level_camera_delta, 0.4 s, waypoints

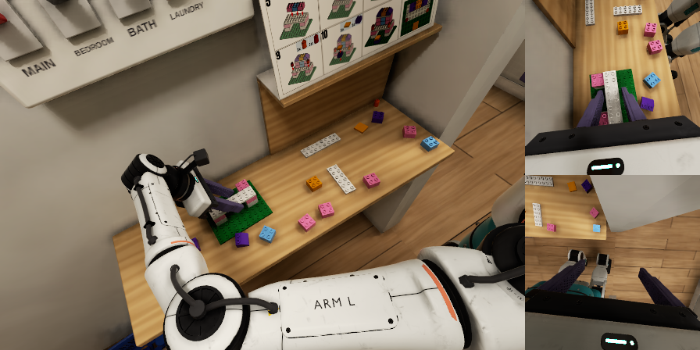R 520 370 463, 0 100 0, 92 0 39, 128. L -155 594 341, 42 87 25, 52 0 -85, 43. Base. Camera 652, -11 82 57, 99 13 0

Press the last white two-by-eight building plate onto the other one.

R500500500 L509485504499495500540 B500500500
